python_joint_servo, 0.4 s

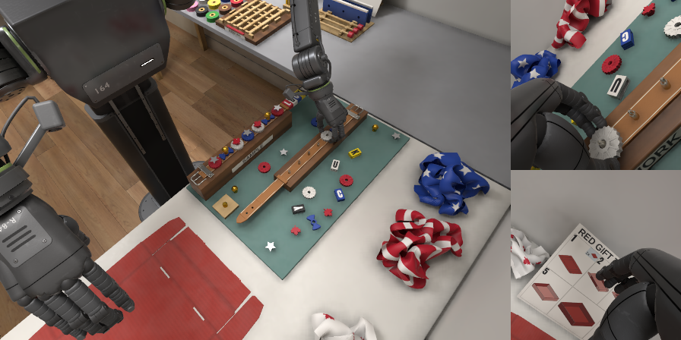R joints 129 48 -110 97 89 -71 48, 571 -220 401, 0 0 -100, 100 0 0, 81, tips 13 -10 103, 18 89 104, 3 89 105, -11 90 102, -24 88 86. L joints 63 80 -94 117 37 -40 59, 455 340 51, 0 0 -100, -100 6 0, 29, tips 13 -18 104, 20 -59 105, 5 -59 105, -8 -35 47, -18 -35 43. Torso joints 737. Base. Camera 772 -135 723, -46 31 -83, 67 74 -9
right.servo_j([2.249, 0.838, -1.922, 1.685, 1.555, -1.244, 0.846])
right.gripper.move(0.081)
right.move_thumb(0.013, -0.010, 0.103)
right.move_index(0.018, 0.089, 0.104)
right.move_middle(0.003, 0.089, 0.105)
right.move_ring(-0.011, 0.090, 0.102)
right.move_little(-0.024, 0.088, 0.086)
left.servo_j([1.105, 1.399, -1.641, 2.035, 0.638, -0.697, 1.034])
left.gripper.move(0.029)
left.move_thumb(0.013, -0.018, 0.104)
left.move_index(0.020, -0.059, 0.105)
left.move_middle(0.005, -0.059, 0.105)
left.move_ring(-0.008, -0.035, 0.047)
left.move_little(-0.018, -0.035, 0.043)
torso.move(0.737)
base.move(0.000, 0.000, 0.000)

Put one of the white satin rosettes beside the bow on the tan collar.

left.gripper.move(0.037)
left.move_thumb(0.012, -0.013, 0.104)
left.move_index(0.020, -0.064, 0.105)
left.move_middle(0.005, -0.063, 0.105)
left.move_ring(-0.008, -0.034, 0.048)
